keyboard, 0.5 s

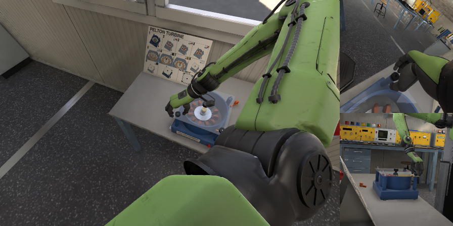R 38 572 365, 1 100 1, -100 1 -6, 39, tips 15 20 124, 24 74 125, 6 74 125, -10 40 66. Base. Head -37 57. Camera 747, 0 84 54, 100 0 0

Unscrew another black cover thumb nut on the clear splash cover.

> f2 e19
